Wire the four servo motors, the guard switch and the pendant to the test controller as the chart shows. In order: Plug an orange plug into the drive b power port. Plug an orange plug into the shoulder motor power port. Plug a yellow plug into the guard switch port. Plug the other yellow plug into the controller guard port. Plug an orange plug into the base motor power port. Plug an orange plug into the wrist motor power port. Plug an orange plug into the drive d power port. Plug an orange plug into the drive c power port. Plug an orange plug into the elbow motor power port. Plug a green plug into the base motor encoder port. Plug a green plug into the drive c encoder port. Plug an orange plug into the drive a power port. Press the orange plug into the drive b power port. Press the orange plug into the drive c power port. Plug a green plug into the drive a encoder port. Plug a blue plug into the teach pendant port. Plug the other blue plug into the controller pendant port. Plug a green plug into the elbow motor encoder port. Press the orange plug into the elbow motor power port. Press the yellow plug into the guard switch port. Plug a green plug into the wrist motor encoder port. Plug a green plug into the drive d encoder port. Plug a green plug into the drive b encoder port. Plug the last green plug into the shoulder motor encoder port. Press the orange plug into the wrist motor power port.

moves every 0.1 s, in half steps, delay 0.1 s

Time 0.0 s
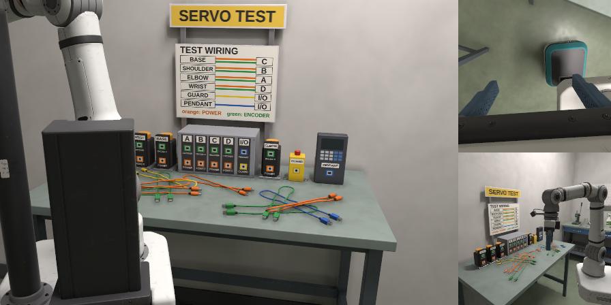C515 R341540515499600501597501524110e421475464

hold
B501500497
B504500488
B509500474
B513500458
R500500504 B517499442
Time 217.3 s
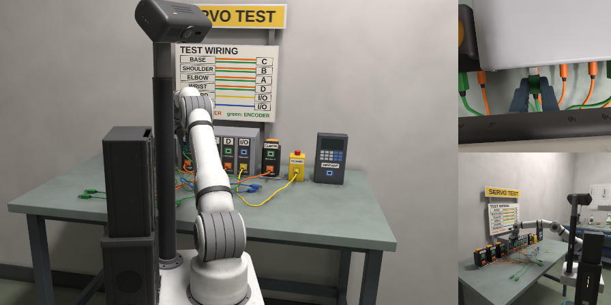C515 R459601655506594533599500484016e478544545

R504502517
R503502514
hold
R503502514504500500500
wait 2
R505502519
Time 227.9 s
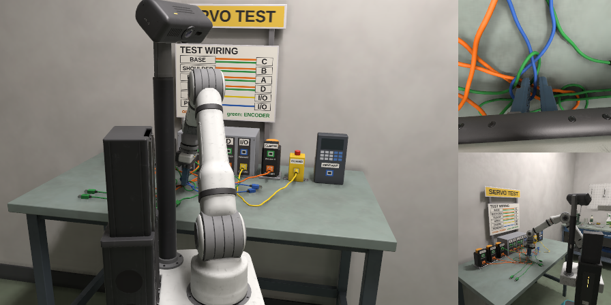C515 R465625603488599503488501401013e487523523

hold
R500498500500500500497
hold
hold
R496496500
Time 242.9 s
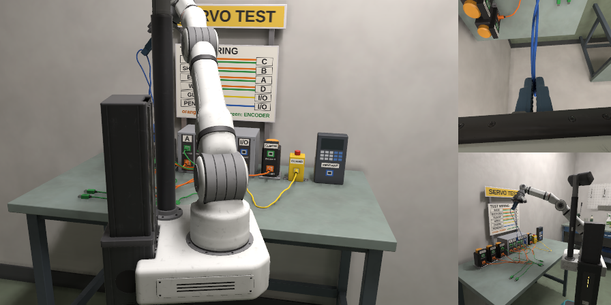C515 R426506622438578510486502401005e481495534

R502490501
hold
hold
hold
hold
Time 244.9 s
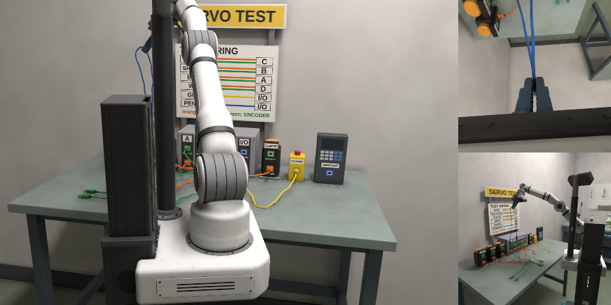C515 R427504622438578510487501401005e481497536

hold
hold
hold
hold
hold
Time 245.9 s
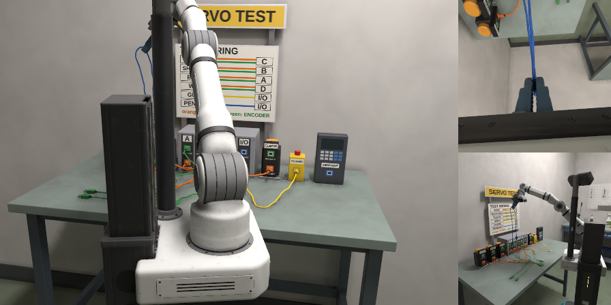C515 R427504622438578510487501401005e481497536

hold
hold
hold
hold
hold
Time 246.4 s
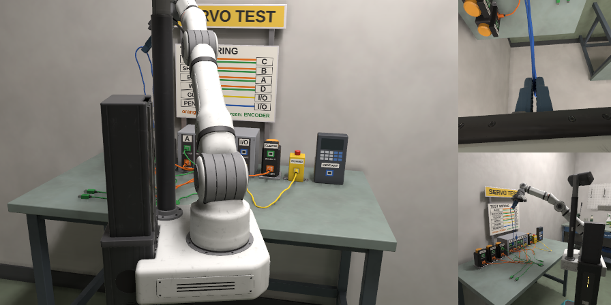C515 R427504622438578510487501401005e481497536

hold
hold
hold
hold
hold
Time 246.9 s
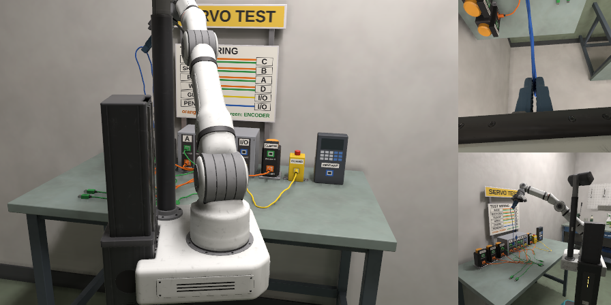C515 R427504622438578510487501401005e481497536

hold
hold
hold
hold
hold
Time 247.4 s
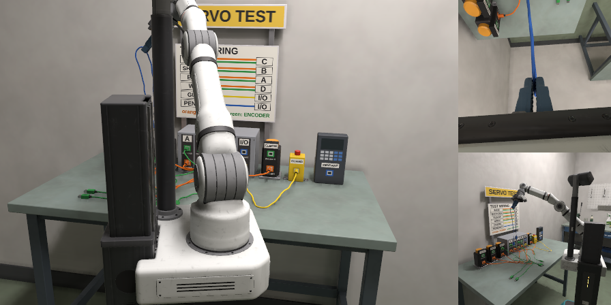C515 R427504622438578510487501401005e481497536

hold
hold
hold
R525502491
R552504482
R585504472501502498500
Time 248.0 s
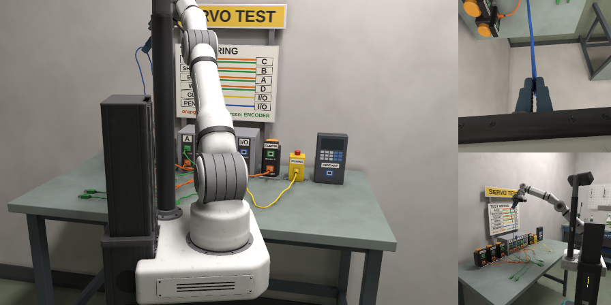C515 R428504622438578509487501401005e482496535

R601508468500504496500
R613514466499506493500
R621514462497508490500
R622514461499510487500
R619512462497510486500
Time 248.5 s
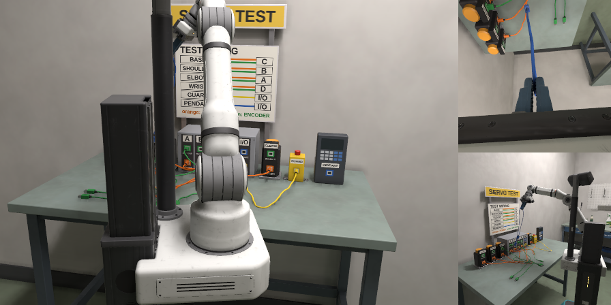C515 R454507614441580512482501402005e494482518

R617512461496512483500
R619512462494514483500
R619512462495516481500
R617512465493516480500
R619512472491516479500
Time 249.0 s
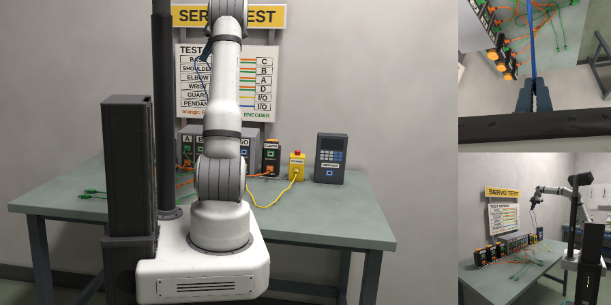C515 R484510603454587515471502404005e501476505

R621512478491516479500
R623512483491518479500
R624512487491518479500
R625512490491518479500
R627514491489516480500
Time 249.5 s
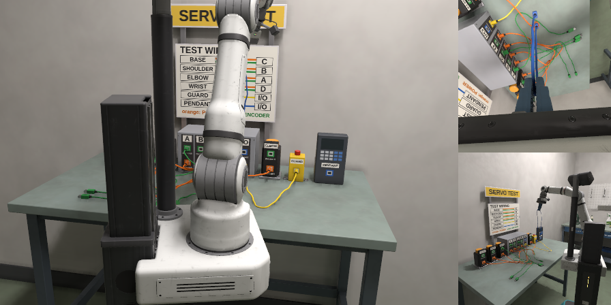C515 R515512597472595514458501409005e507475502

R627514489489516480500
R626514488490516481500
R625512490490516483500
R624512487489516485500
R625514490491514485500
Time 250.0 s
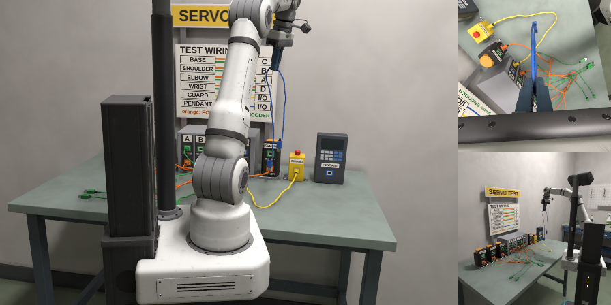C515 R547515594489599508445501416005e516478508

R625514490492512488500
R625514490492510488500
R626516492493508491500
R622524497494506493500
R618530502496504494500
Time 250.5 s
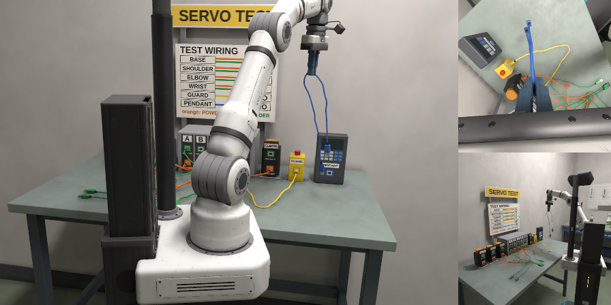C515 R579518591499600502437501422005e530487517

R607538508
R596538513
R578546505
R553560496
R528566483
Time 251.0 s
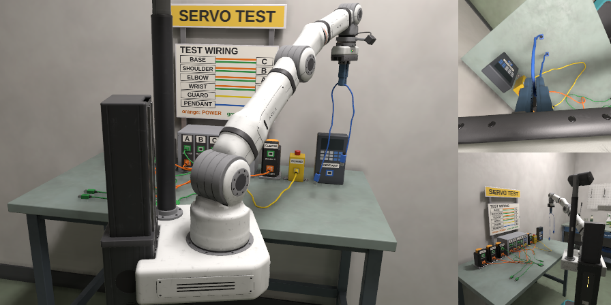C515 R606528593501600500436501423005e549507529

R502568473
R480576464
R462580455
R448582442
R442586436
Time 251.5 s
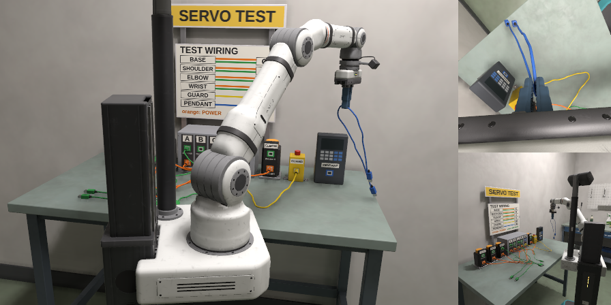C515 R604549584502600500436501423005e539490515

R439586432
R439586432
R439586432
R439588432
R441588433
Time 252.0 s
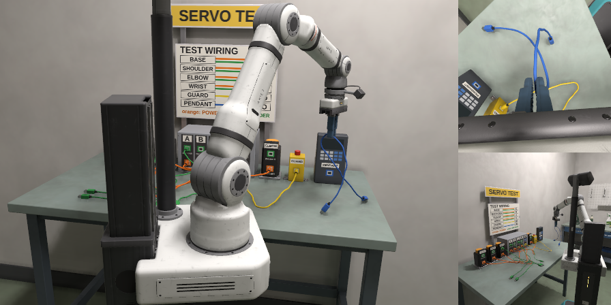C515 R591570568502600500436501423005e530481504

R442588436
R443590438
R442592440
R445592439
R447592440
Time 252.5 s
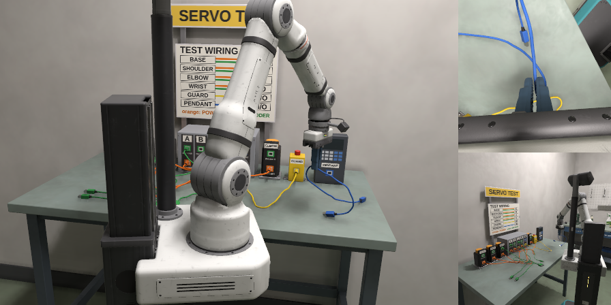C515 R576593552502600500436501423005e525477499

R448596442
R450596448
R457590452
R464580460
R473566470
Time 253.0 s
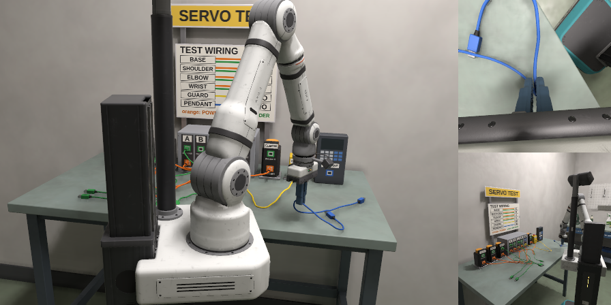C515 R562620536502600500436501423005e531481505

R482548480
R491524490
hold
hold
hold
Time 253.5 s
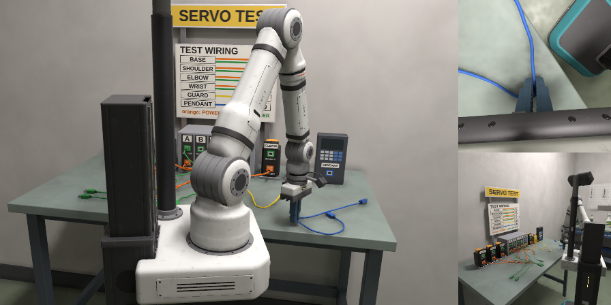C515 R559628533502600500436501423005e533484509

hold
R500500500500500500523
hold
hold
hold
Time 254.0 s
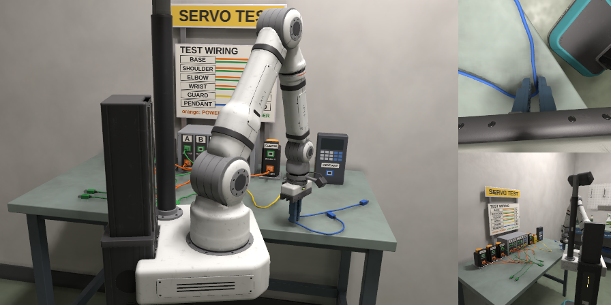C515 R559628533502600500436501423015e533484509

hold
hold
R502494501
R507476503
R518458509500498500500
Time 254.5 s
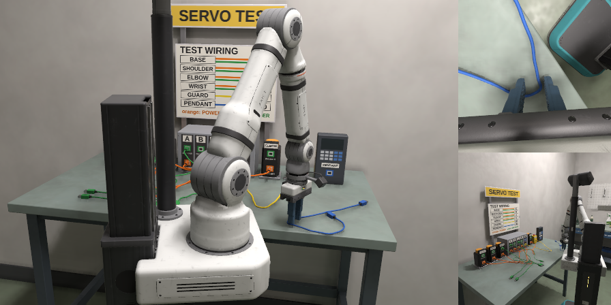C515 R559628533502600500436501423028e533484509

R542448525497488497500
R565450541494474493500
R588462555492456488500
R598474561491444484500
R602484563491434479500
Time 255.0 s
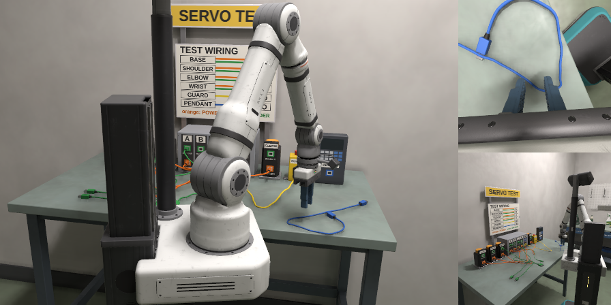C515 R572616541506600497450501413028e532482506

R600488562494430478500
R598492561496428477500
R598496561500426474500
R600498562503426475500
R600500562505430476500
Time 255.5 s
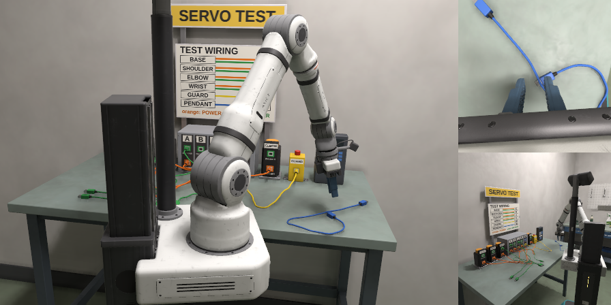C515 R600613561528596505517500401028e540489513

R599506559508436480500
R592514556509446482500
R578522548508458486500
R560528537506472490500
R540530525504484495500
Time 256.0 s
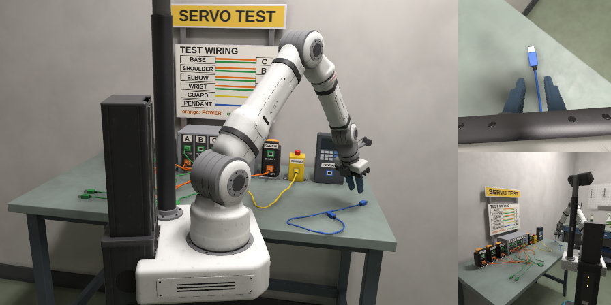C515 R622615576534590525560499420028e552499517

R524528514503492497500
R510518508
hold
hold
hold
